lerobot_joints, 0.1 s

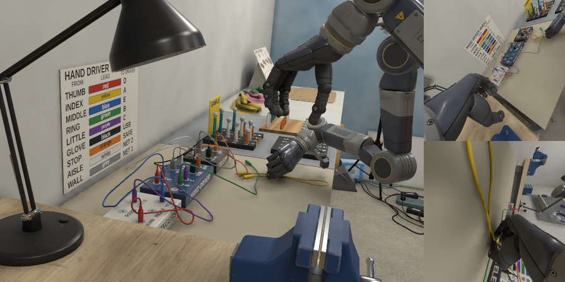R joints 46 -3 23 93 62 -94 -157, 358 -398 6, 76 -24 -60, 30 96 0, 0, tips 18 37 107, 19 52 108, 6 43 74, -10 40 66, -22 39 59. L joints 48 79 -50 99 86 -92 -9, 480 168 338, 5 1 -100, -59 81 -2, 47, tips 15 -16 124, 21 -78 125, 4 -78 126, -12 -78 122, -27 -80 110. Torso joints 598. Base. Camera 745 901 500, -15 -95 -28, -99 14 6
{"right_j1.pos": 45.8, "right_j2.pos": -2.6, "right_j3.pos": 22.7, "right_j4.pos": 93.0, "right_j5.pos": 62.3, "right_j6.pos": -94.3, "right_j7.pos": -157.4, "right_grip.pos": 0, "right_thumb_x.pos": 17.6, "right_thumb_y.pos": 37.0, "right_thumb_z.pos": 107.0, "right_index_x.pos": 19.2, "right_index_y.pos": 51.6, "right_index_z.pos": 108.4, "right_middle_x.pos": 6.1, "right_middle_y.pos": 43.3, "right_middle_z.pos": 73.9, "right_ring_x.pos": -9.8, "right_ring_y.pos": 40.0, "right_ring_z.pos": 65.7, "right_little_x.pos": -21.7, "right_little_y.pos": 39.2, "right_little_z.pos": 59.1, "left_j1.pos": 48.1, "left_j2.pos": 78.6, "left_j3.pos": -50.2, "left_j4.pos": 99.1, "left_j5.pos": 86.3, "left_j6.pos": -92.4, "left_j7.pos": -9.2, "left_grip.pos": 49, "left_thumb_x.pos": 15.2, "left_thumb_y.pos": -15.7, "left_thumb_z.pos": 124.2, "left_index_x.pos": 21.1, "left_index_y.pos": -77.6, "left_index_z.pos": 125.4, "left_middle_x.pos": 3.6, "left_middle_y.pos": -77.9, "left_middle_z.pos": 125.5, "left_ring_x.pos": -12.3, "left_ring_y.pos": -78.1, "left_ring_z.pos": 121.6, "left_little_x.pos": -27.3, "left_little_y.pos": -80.1, "left_little_z.pos": 109.5, "t1.pos": 598.4, "forward.pos": 0.0, "left.pos": 0.0, "turn_left.pos": 0.0}

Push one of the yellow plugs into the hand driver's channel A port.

{"right_j1.pos": 46.1, "right_j2.pos": -4.2, "right_j3.pos": 23.0, "right_j4.pos": 94.6, "right_j5.pos": 62.9, "right_j6.pos": -94.0, "right_j7.pos": -157.1, "right_grip.pos": 0, "right_thumb_x.pos": 17.6, "right_thumb_y.pos": 38.0, "right_thumb_z.pos": 106.0, "right_index_x.pos": 19.2, "right_index_y.pos": 50.6, "right_index_z.pos": 107.4, "right_middle_x.pos": 5.8, "right_middle_y.pos": 43.4, "right_middle_z.pos": 73.8, "right_ring_x.pos": -9.8, "right_ring_y.pos": 40.0, "right_ring_z.pos": 65.8, "right_little_x.pos": -21.3, "right_little_y.pos": 39.5, "right_little_z.pos": 58.4, "left_j1.pos": 48.1, "left_j2.pos": 78.6, "left_j3.pos": -50.2, "left_j4.pos": 99.2, "left_j5.pos": 86.3, "left_j6.pos": -92.4, "left_j7.pos": -9.2, "left_grip.pos": 49, "left_thumb_x.pos": 15.2, "left_thumb_y.pos": -15.5, "left_thumb_z.pos": 124.2, "left_index_x.pos": 21.1, "left_index_y.pos": -77.6, "left_index_z.pos": 125.4, "left_middle_x.pos": 3.7, "left_middle_y.pos": -77.9, "left_middle_z.pos": 125.5, "left_ring_x.pos": -12.8, "left_ring_y.pos": -78.2, "left_ring_z.pos": 122.0, "left_little_x.pos": -27.2, "left_little_y.pos": -80.2, "left_little_z.pos": 109.5, "t1.pos": 598.4, "forward.pos": -0.1, "left.pos": 0.1, "turn_left.pos": 0.0}
